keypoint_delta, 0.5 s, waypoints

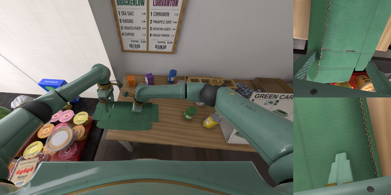R -86 573 307, -34 94 2, 4 0 100, 0. L -233 524 322, -2 94 -34, -4 -34 -94, 100. Base. Head 0 54. Camera 589, 0 81 58, 100 0 0

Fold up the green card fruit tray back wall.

R500508500500500496501500505 L499517485501499503500498494 B500500500
